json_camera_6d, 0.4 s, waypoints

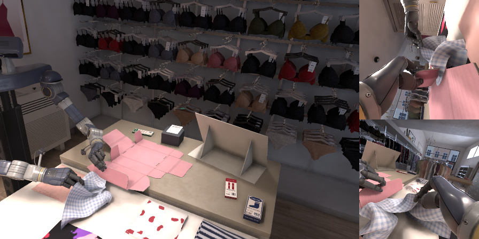R -434 271 1097, 57 56 59, 82 -34 -47, 0, tips 8 49 121, 20 38 121, 7 60 131, -10 43 56, -22 42 51. L -369 236 1234, 64 73 -22, 24 8 97, 0, tips 14 -41 124, 25 -51 126, 4 -56 125, -10 -43 56, -22 -42 51. Base. Camera 820, 7 -91 -41
{"right": {"position": [-0.434, 0.271, 1.097], "rotation": [0.063, -0.754, 0.654, 0.816, -0.339, -0.469], "gripper": 0.000, "thumb": [0.008, 0.049, 0.121], "index": [0.020, 0.038, 0.121], "middle": [0.007, 0.060, 0.131], "ring": [-0.010, 0.043, 0.056], "little": [-0.022, 0.042, 0.051]}, "left": {"position": [-0.369, 0.236, 1.234], "rotation": [-0.728, 0.674, 0.126, 0.241, 0.081, 0.967], "gripper": 0.000, "thumb": [0.014, -0.041, 0.124], "index": [0.025, -0.051, 0.126], "middle": [0.004, -0.056, 0.125], "ring": [-0.010, -0.043, 0.056], "little": [-0.022, -0.042, 0.051]}, "base": [0.000, 0.000, 0.000]}

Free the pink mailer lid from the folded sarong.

{"right": {"position": [-0.415, 0.252, 1.100], "rotation": [0.095, -0.813, 0.575, 0.839, -0.246, -0.486], "gripper": 0.000, "thumb": [0.018, 0.071, 0.110], "index": [0.019, 0.033, 0.118], "middle": [0.004, 0.034, 0.116], "ring": [-0.010, 0.044, 0.055], "little": [-0.021, 0.042, 0.051]}, "left": {"position": [-0.367, 0.238, 1.236], "rotation": [-0.728, 0.674, 0.123, 0.236, 0.078, 0.968], "gripper": 0.000, "thumb": [0.024, -0.066, 0.112], "index": [0.021, -0.040, 0.121], "middle": [0.005, -0.037, 0.114], "ring": [-0.010, -0.043, 0.056], "little": [-0.022, -0.042, 0.050]}, "base": [0.000, 0.000, 0.000]}
